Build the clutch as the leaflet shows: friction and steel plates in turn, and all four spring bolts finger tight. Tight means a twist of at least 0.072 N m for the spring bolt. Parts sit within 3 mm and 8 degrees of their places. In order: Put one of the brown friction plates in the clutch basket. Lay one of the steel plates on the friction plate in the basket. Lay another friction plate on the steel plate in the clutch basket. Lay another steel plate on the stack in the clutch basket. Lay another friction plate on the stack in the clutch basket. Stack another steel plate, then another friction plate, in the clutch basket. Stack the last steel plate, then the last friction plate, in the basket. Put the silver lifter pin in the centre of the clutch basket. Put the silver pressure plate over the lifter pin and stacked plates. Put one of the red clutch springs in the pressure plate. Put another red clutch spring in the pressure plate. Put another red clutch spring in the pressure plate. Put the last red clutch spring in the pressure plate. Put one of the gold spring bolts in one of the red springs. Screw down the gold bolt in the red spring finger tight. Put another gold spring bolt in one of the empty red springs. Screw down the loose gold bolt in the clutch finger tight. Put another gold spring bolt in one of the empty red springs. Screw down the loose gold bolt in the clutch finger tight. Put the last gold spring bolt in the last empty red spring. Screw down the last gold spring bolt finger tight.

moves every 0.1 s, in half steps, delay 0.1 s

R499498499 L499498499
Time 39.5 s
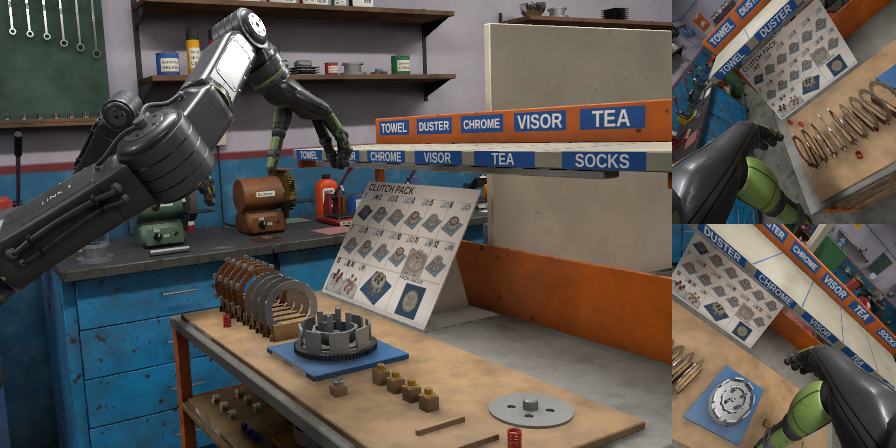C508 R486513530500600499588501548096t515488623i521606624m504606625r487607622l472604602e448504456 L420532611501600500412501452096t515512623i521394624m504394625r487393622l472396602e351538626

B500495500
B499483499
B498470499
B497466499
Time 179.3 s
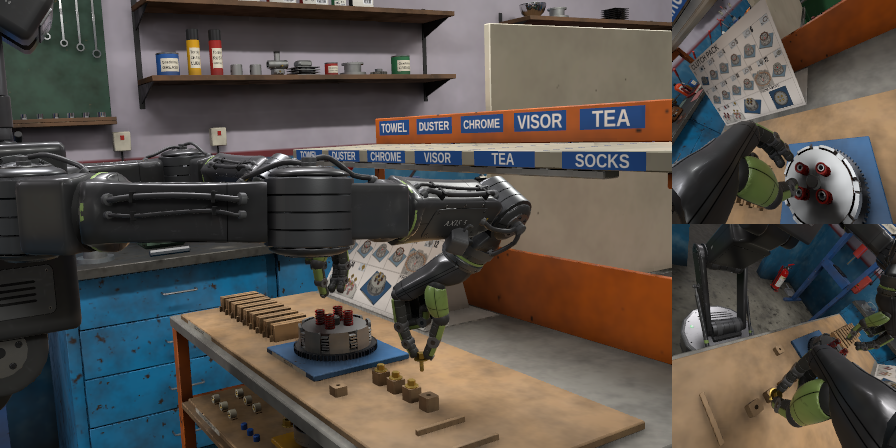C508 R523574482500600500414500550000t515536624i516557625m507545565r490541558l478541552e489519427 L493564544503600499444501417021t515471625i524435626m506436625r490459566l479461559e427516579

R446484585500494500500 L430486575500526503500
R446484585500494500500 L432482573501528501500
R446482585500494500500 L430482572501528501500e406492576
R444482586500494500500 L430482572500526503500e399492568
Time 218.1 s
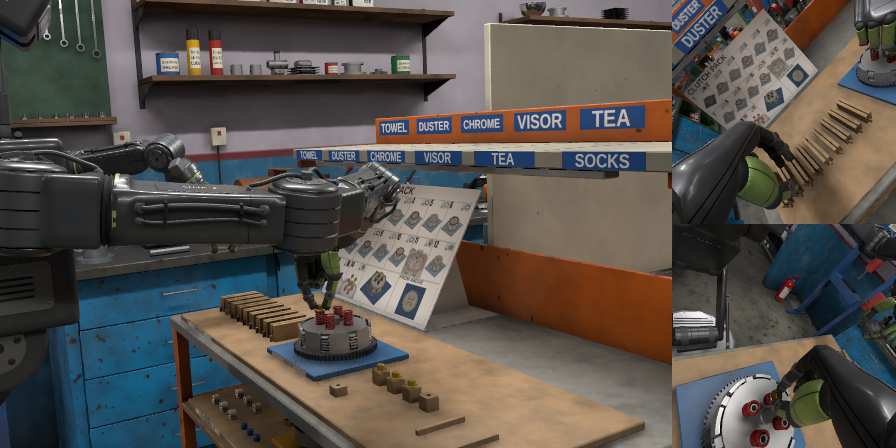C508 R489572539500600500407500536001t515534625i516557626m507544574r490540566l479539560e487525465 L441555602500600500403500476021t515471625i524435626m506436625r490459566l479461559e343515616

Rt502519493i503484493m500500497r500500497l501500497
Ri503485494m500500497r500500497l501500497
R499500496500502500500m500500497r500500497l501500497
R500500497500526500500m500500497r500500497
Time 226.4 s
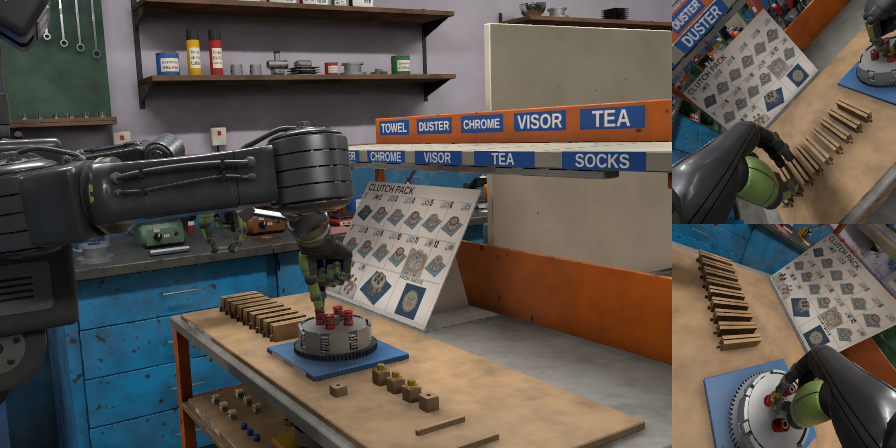C508 R489572539500600501539499592000t512535624i517554625m507545564r490542558l478541552e490510441 L441555602500600500403500476021t515471625i524435626m506436625r490459566l479461559e343515616

R499502496499544499500e499496525
R499502496500544500500
R500502494500542500500t509518493l500500499
R499502496499542501500
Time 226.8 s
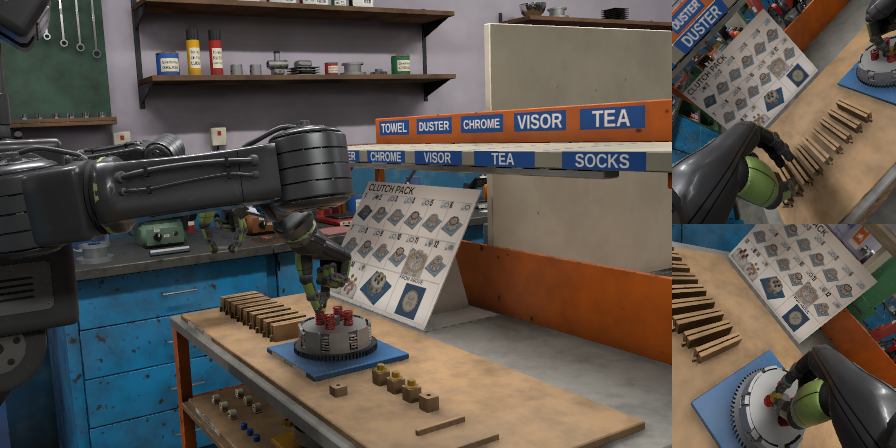C508 R489572539500600501567499574000t511536624i517554625m507545563r490543556l478542552e490510445 L441555602500600500403500476021t515471625i524435626m506436625r490459566l479461559e343515616

R499502496499542501500
R494502497500542500500e495496541
R493502498500532500500t509519493i502486494
hold
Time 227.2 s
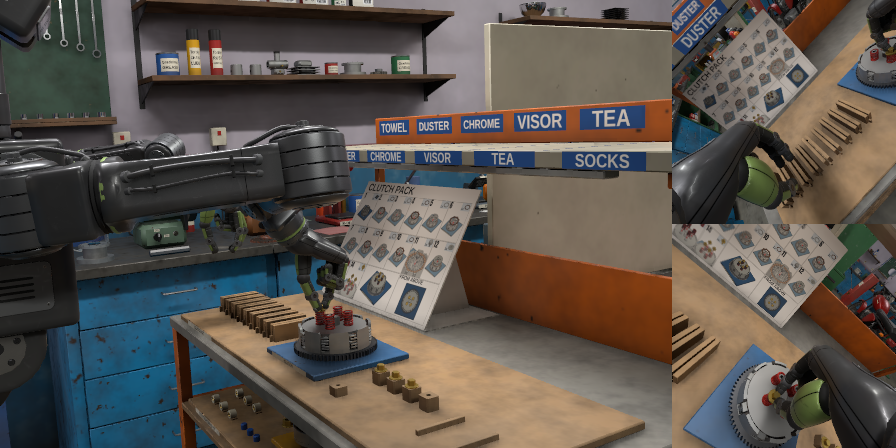C508 R490572539500600501586499550000t512537623i517554625m507545563r490543556l478542551e490510452 L441555602500600500403500476021t515471625i524435626m506436625r490459566l479461559e343515616

R494502500499504501500t510517494
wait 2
Rt506509497i501493497
Rt500501500i500500501
Rt500498500i500502500
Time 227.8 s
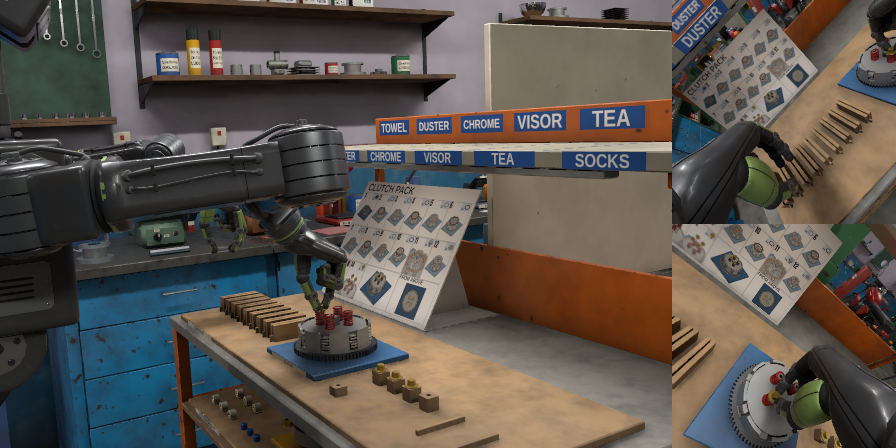C508 R490572538500600500588500547000t512536623i517554625m507545563r490543556l478542551e489509454 L441555602500600500403500476021t515471625i524435626m506436625r490459566l479461559e343515616

Rt500496500i499504500
Rt501496500
Ri500503500
Rt501500500i500503500
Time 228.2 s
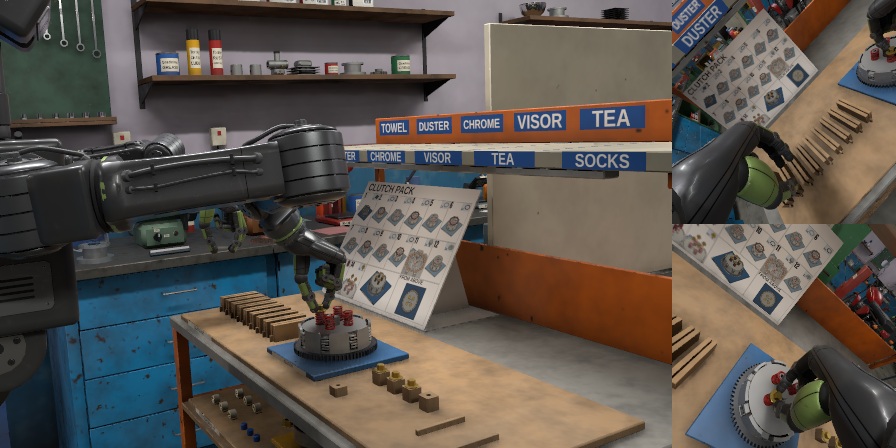C508 R489573539500600500588500547004t511532624i517557625m507545563r490543556l478542551e489510454 L441555602500600500403500476021t515471625i524435626m506436625r490459566l479461559e343515616

hold
R500498497500496500500
R500494497500492500500
R502494496500472500500
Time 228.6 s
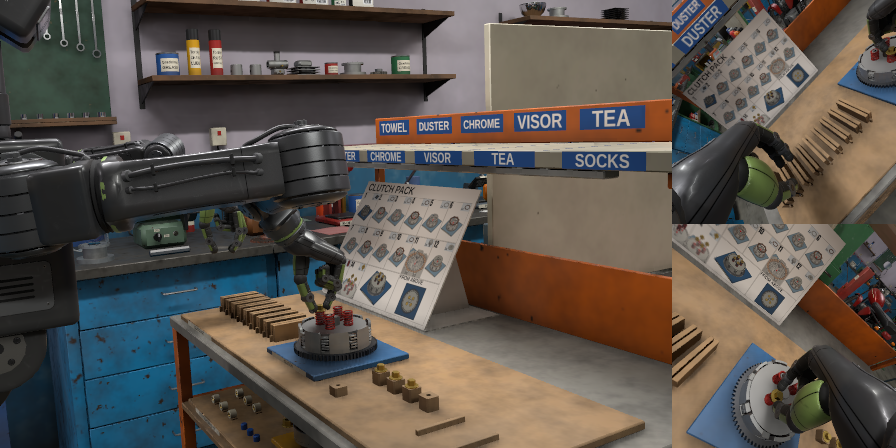C508 R489573539500600500587500550005t512532624i517560625m507545563r490543556l478542551e489509453 L441555602500600500403500476021t515471625i524435626m506436625r490459566l479461559e343515616

R500498497500440500500i500501500m500500501
R500498497501440499500t501499500i499502500m500498504r500499504l500499501
R500498497503470500500t502499501i499502501m500499507l501498505
R499498499i499502501m500500505r500497504l501498506
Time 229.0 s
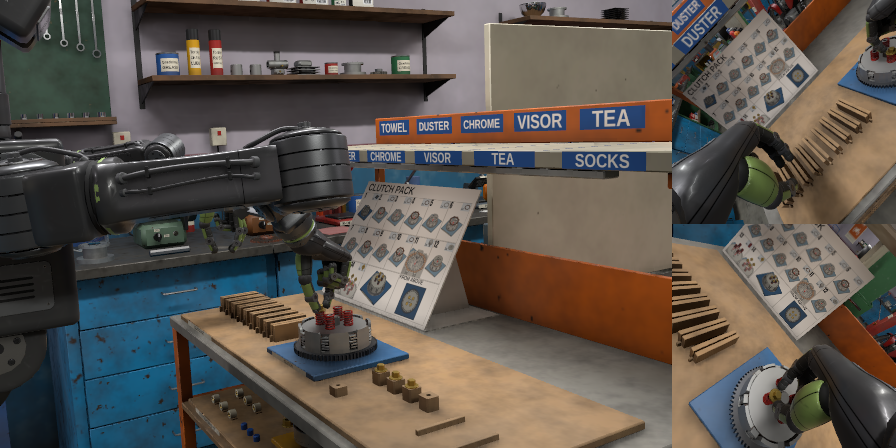C508 R489572539500600500565500576006t513531624i516562625m507543567r490542559l478541553e490510445 L441555602500600500403500476021t515471625i524435626m506436625r490459566l479461559e343515616

R499498499500498500500m500500503r500499505l501499505
Rt501499500m500500502r500499505l500500503e500494500
Rm499500502r500501503l500500502
Rm499500502r500500502
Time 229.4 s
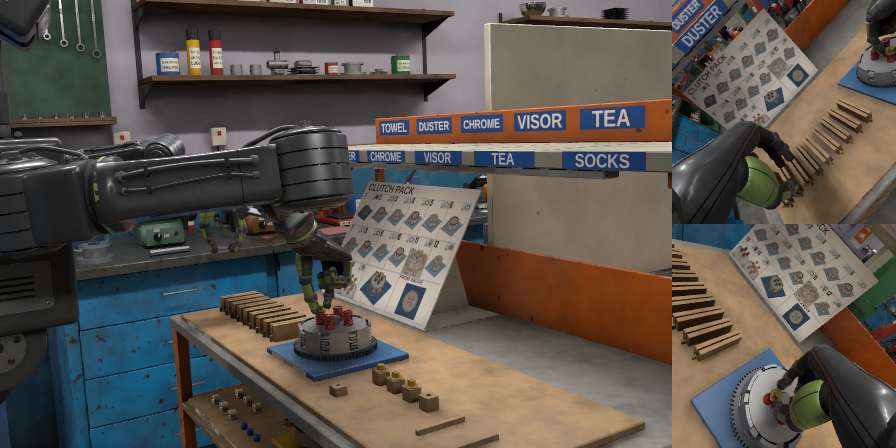C508 R489572539500600500564500577008t514530624i516563626m507543571r490540565l478540558e490510445 L441555602500600500403500476021t515471625i524435626m506436625r490459566l479461559e343514616

R500500497500510500500m500500502
R499498499500524500500m500500502l501499501
R497498497500544500500m500500502
R497498497500568500500e495498552
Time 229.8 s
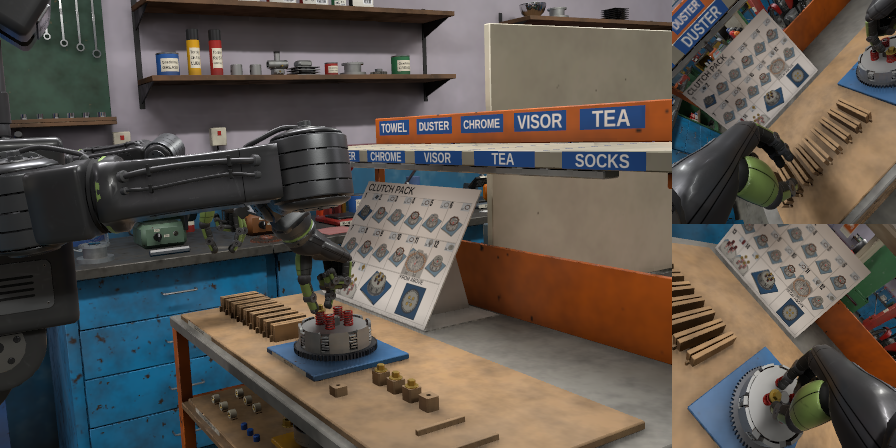C508 R489573539500600500577500564008t515530624i516563626m506543573r490540566l479539559e490510449 L441555602500600500403500476021t515471625i524435626m506436625r490459566l479461559e343514616

R497498497501564499500
R499498499501532499500
R500498497500508500500
R500498494
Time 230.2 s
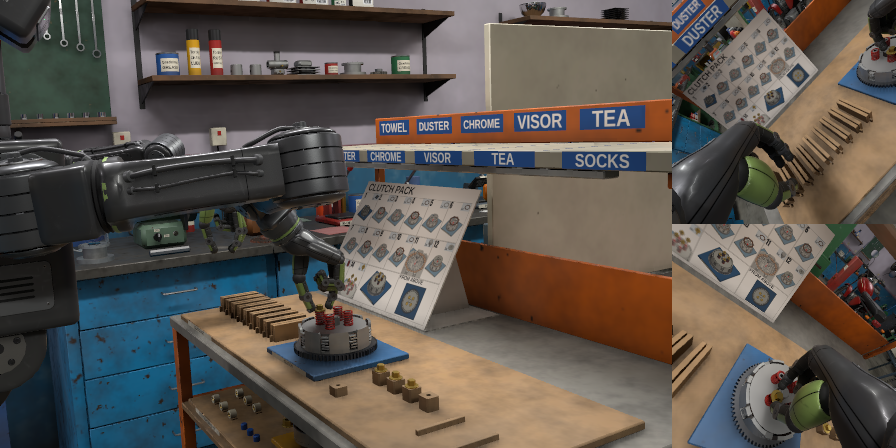C508 R489573539500600501592500539008t515530624i516563626m506543574r490540566l479539559e489510456 L441555602500600500403500476021t515471625i524435626m506436625r490459566l479461559e343515616

hold
Rt500505500i500495500
hold
Rt500505500i500494500
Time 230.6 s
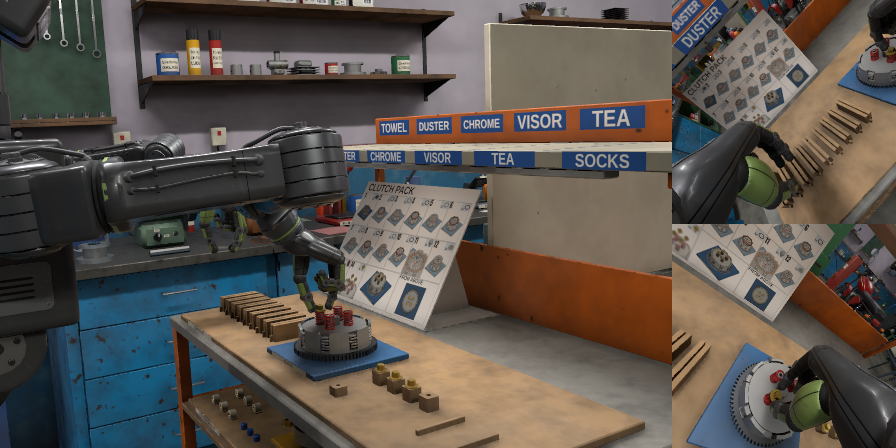C508 R489573539500600500592500539004t514533625i516560626m506543574r490540566l479539559e489510456 L441555602500600500403500476021t515471625i524435626m506436625r490459566l479461559e343515616

Rt500501499i500498499
Rt501507498i501492497m500500499r500500499l500500499
Rm500500498r500501498l500500498
Rt501508498i501493498m500500497r500500497
Rt501508498i501493498m500500497r500500497l500500498
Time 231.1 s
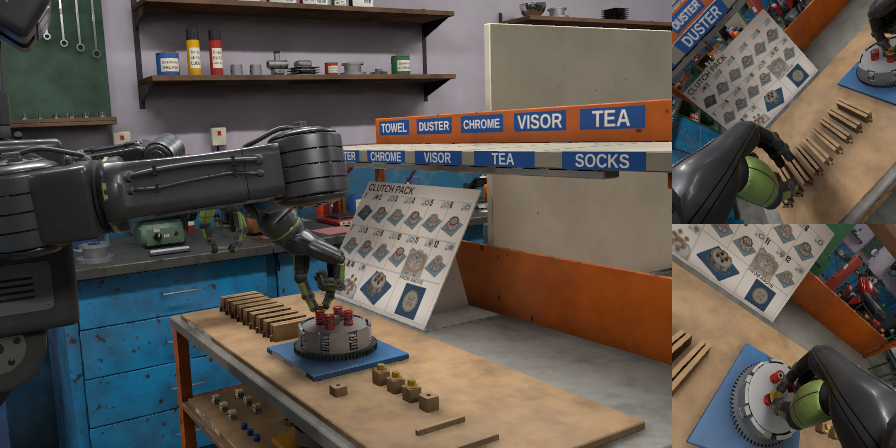C508 R489572539500600500592500539000t515535624i516556625m506543572r490540564l479539558e489510456 L441555602500600500403500476021t515471625i524435626m506436625r490459566l479461559e343515616

R500500497500510500500t501510497i501492497m500500497r500500497l500501498
R499502496500528500500t502511497i502490497m500500497l501501498
R497502497500540500500t502512496i502489496m500500497r500501498l501501498
R497502497500542500500t502513496i502488496m500500497r500501498l500501498e491500539
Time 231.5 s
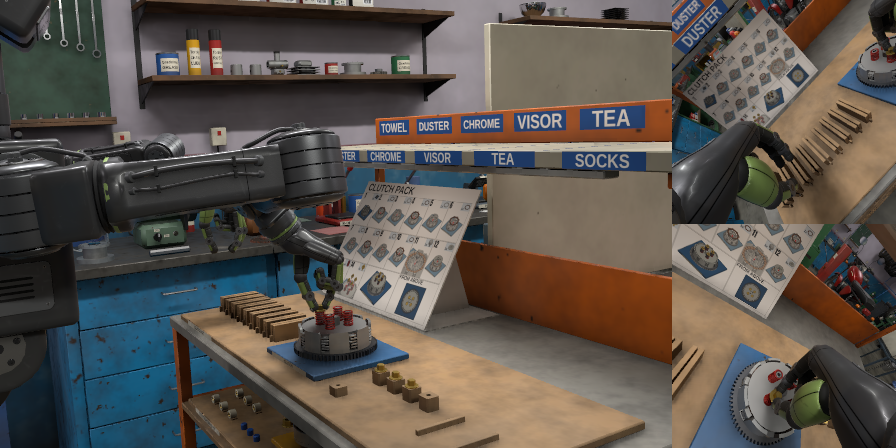C508 R489572539500600501597500526000t514535624i517555625m506544569r490540561l479540555e489510458 L441555602500600500403500476021t515471625i524435626m506436625r490459566l479461559e343515616

R497502497499542501500t503515495i502487495r500501498l500500498
R499502496499542501500t504516495i502486495m500501498r500501498l500501498
R497502494500542500500t506517494i502486494m500501498r500501498
R497502494500542500500t507518494i502485494m500501498r499501498l500501498
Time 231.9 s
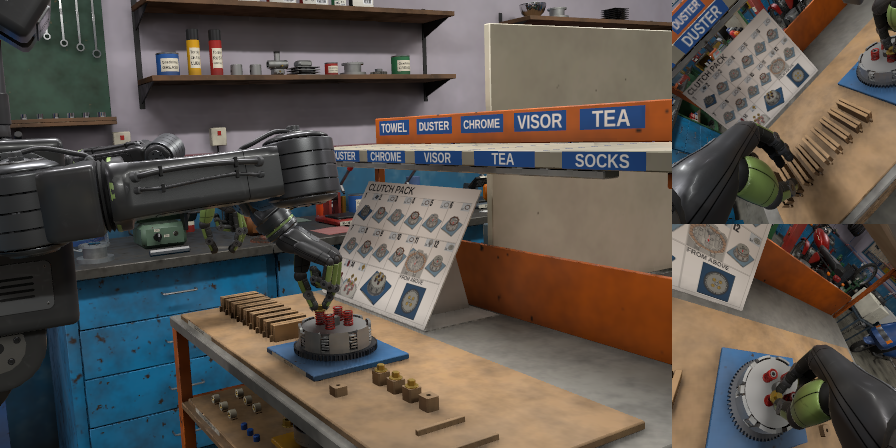C508 R489572539500600501600500490000t511536624i517554625m506544565r490542558l479541553e486511468 L441555602500600500403500476021t515471625i524435626m506436625r490459566l479461559e343515616

R497502494499542501500
R496502496499542501500e484490538
R496502498500540500500t508518493m500500498r500501499e484484535
R497502500500540500500e482484536
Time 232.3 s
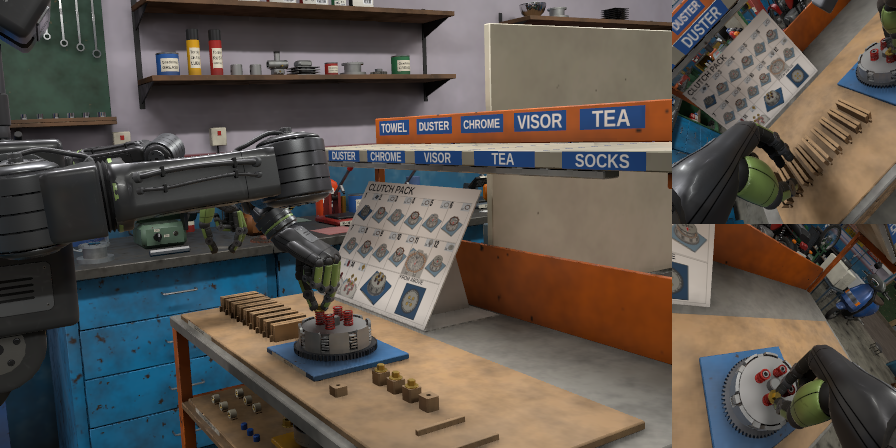C508 R489572538500600500592500460000t512537624i516553625m506545564r490543557l478542551e483511475 L441555602500600500403500476021t515471625i524435626m506436625r490459566l479461559e343515616

R497502500500532500500e484482529
R499502501501516501500
hold
Rt511516494r500500499
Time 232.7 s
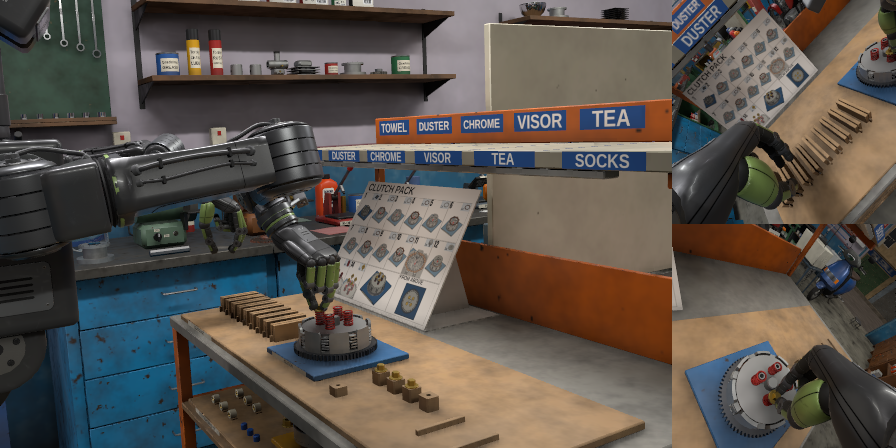C508 R489572538500600500585500447000t510538623i516554625m506545563r490543556l478542551e481508478 L441555602500600500403500476021t515471625i524435626m506436625r490459566l479461559e343515616

hold
Rt506508498i501493498
Rt499500500i500501500r500500501
Rt500498500i500502500
Rt501496500i500504500
Rt502496500i500504500
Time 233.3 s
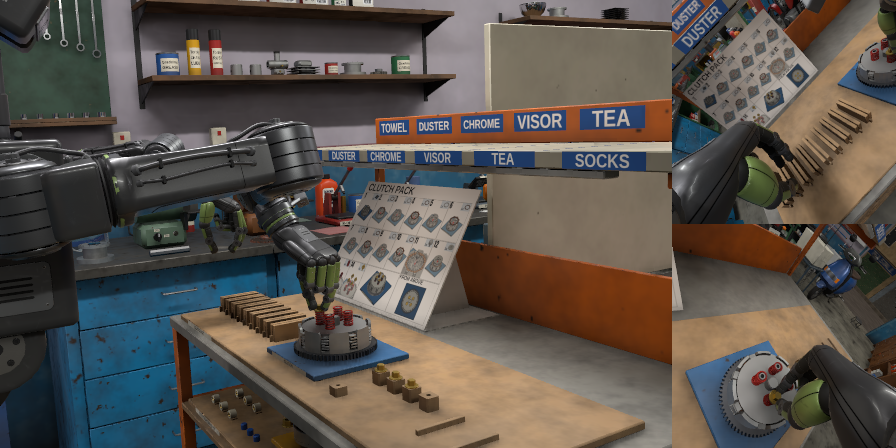C508 R489572538500600500585500447000t509536623i516555625m506545563r490543557l478542551e481508478 L441555602500600500403500476021t515471625i524435626m506436625r490459566l479461559e343515616

Ri499503500r500500499
Ri499503500
hold
R499498496500496500500
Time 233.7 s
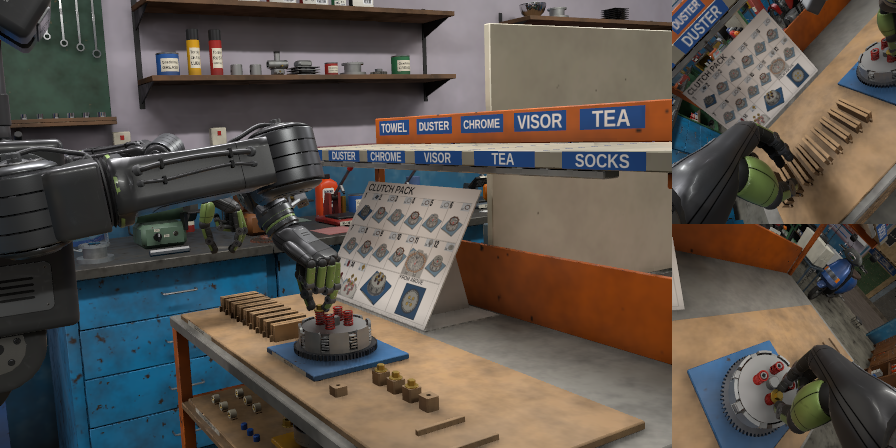C508 R489573539500600500585500447004t511532623i516558624m506545563r490543556l478542551e481508478 L441555602500600500403500476021t515471625i524435626m506436625r490459566l479461559e343515616

R500494497500492500500
R501494499500470500500
R501496499500438500500t501500500i500501500m500500502r500499502l500499501
R502496496500418500500t502499501i499502501m500499505r500499504l500499503e523478440
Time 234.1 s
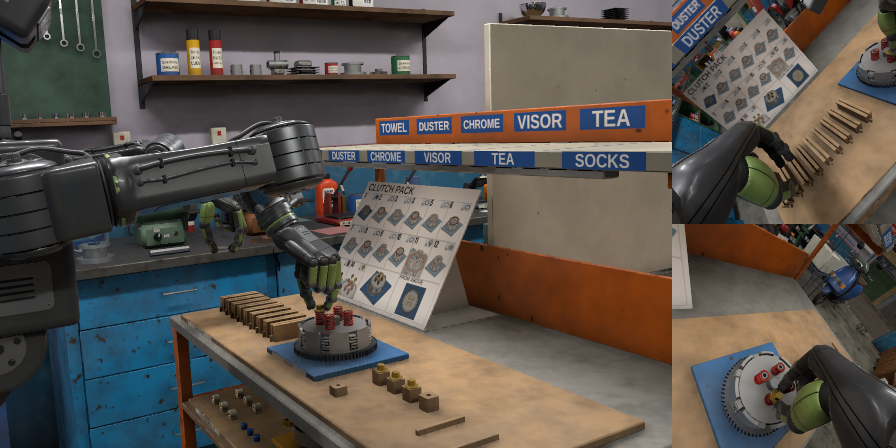C508 R489572539500600500590500457005t511532623i516560625m506545562r490543556l478542551e482507476 L441555602500600500403500476021t515471625i524435626m506436625r490459566l479461559e343515616

R500496497501412499500t503499501i500502501m500499504r500499503l500499503
R500498497501410499500t503499501m500499507r500499506l501499505e520486428
R499498499500410500500i500501500m500500505
R500498500500410500500t501499500m500501504r500499505l500500503
